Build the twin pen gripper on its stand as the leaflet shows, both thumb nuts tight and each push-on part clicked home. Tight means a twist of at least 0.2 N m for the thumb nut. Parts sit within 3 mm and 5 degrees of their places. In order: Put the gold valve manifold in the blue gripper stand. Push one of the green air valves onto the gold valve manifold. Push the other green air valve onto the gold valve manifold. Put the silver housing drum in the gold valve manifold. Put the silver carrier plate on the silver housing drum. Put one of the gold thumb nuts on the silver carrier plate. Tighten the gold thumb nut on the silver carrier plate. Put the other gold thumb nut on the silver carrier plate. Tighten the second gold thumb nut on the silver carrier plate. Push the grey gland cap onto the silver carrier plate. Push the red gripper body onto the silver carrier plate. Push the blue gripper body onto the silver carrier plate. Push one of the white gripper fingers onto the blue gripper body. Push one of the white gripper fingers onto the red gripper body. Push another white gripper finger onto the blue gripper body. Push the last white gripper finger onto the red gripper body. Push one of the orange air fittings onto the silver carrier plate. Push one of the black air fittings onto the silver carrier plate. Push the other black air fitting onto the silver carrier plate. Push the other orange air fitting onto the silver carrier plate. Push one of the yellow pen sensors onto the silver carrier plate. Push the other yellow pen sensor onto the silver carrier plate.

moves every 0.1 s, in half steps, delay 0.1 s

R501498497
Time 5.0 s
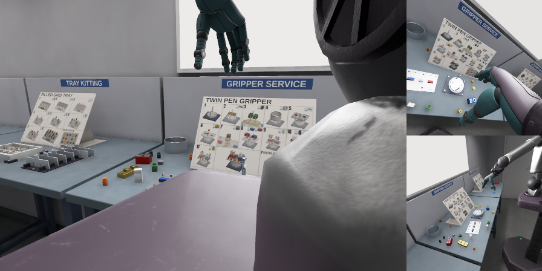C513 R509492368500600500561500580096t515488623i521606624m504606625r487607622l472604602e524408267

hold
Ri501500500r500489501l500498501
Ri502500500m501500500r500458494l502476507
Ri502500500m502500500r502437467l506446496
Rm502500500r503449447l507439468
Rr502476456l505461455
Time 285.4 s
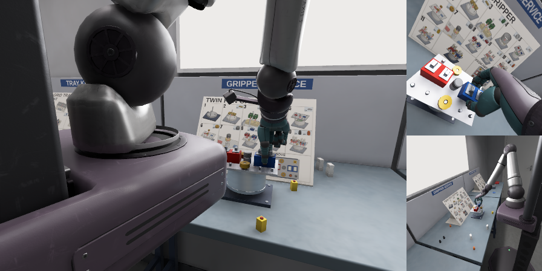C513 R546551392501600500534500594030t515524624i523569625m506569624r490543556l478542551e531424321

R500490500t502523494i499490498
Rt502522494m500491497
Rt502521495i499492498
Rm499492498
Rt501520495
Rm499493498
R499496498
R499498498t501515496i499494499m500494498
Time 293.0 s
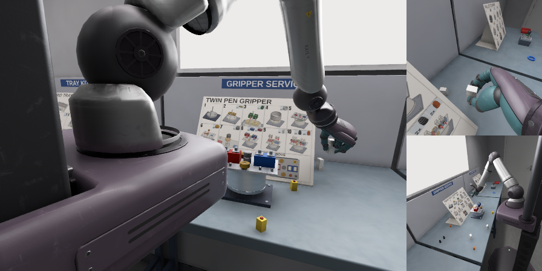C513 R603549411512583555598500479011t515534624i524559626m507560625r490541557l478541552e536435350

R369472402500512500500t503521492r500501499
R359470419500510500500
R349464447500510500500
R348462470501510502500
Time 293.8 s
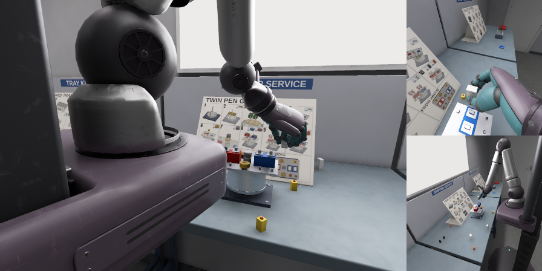C513 R556538389519583553594500467011t516534624i524559626m507560625r490542556l478542551e511416340

R462508499
hold
R495502498
hold
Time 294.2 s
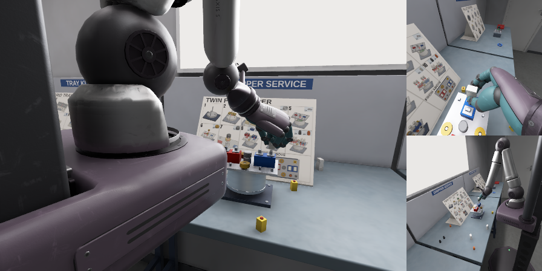C513 R549539389519583552594500466011t516534624i524559626m507560625r490542556l478542551e508415342

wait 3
R499502498502504499500
R499506498502506499500
R497510499
R499510498
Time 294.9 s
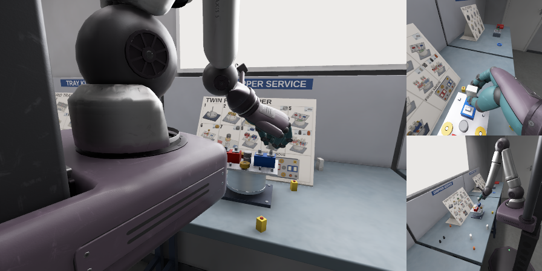C513 R549539390519583552594500466011t516534624i524559626m507560625r490542556l478542551e509415343

R499512498
R498512496
hold
R499504498
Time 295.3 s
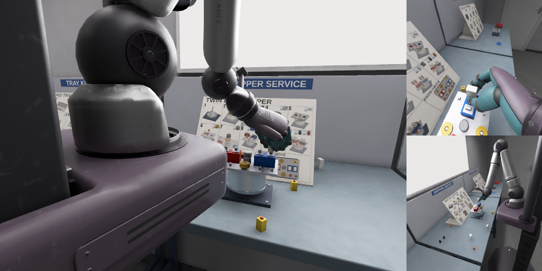C513 R549542390520583552593500464011t516534624i524559626m507560625r490542556l478542551e511417345

hold
hold
R499500498t504530487i497483493m499485493r500501500
R499502498t505534484i496481492m499483492
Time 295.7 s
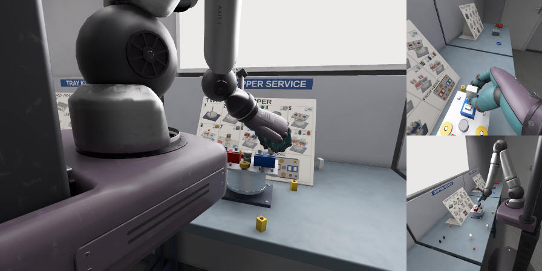C513 R549542390520583552593500464011t516534624i524559626m507560625r490542556l478542551e511417345

Rt505535483m498483491
R499502498
R499502498r500500499
R497504499
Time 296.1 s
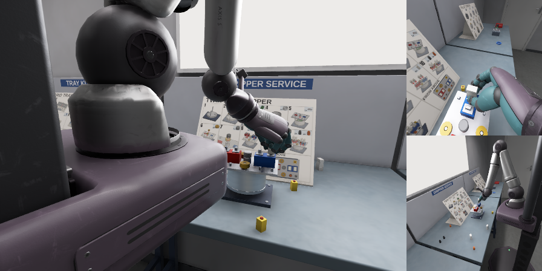C513 R549543390520583552593500464010t515535624i523559626m504559625r490543556l478542551e512418346

R497506497
R497510497
R497514497
R497518497
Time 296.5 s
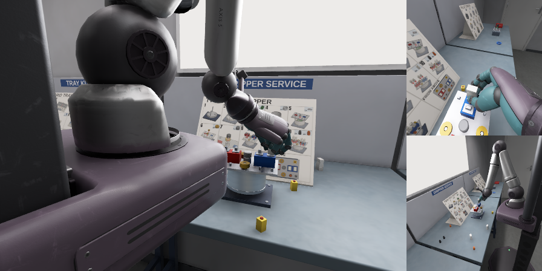C513 R549543390521583553593499464010t516535624i523559626m503559625r490543556l478542551e513418346

R497524497t504535483i497480491m502484492
R497526499i497481492
R497528499
R497528499
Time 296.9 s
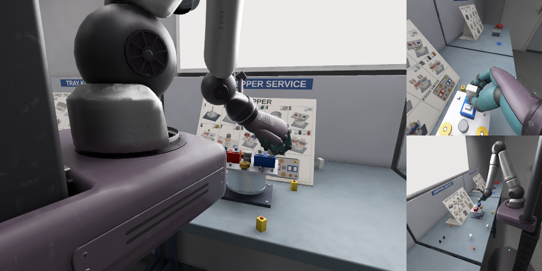C513 R550544390522582553593498464010t517534624i523559625m504558623r490543556l478542551e514419348

R497528499
hold
hold
R497514499t502531486i498485494m501487496
R499502498t501528488i498486495m501489497
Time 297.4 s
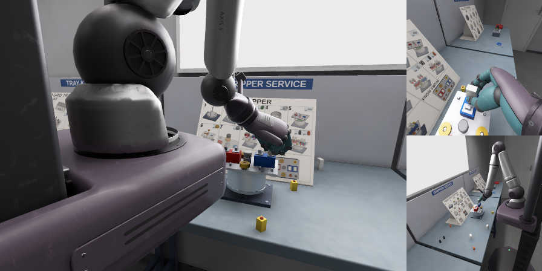C513 R550544390522582553593498464010t517534624i523559625m505558623r490543556l478542551e515420348

R500494500t501525490i498488495m500490497
R502490499t501523491i498488496
R502490499t501521492i498489496m499490496
hold
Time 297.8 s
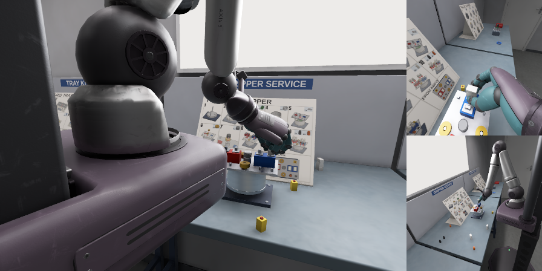C513 R549543389520583552593500464010t516534624i524559625m506559625r490543556l478542551e512418346

Rt502520493i498490496
Rm499491496
Rt503520493i499490497
Rt503520493i499491497
R499496498
R499500498t502515495i499493497m500494497
Rt501505499i500498499m500498499
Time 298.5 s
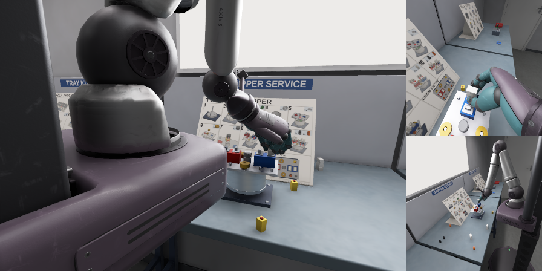C513 R550543390520583552593500464011t515533625i524559626m505559625r490543556l478542551e512418346

R499500498t500499500i500501500m500501500
Rt500497500i500503500m500503500
Rt500496500i500505500m500505500
hold
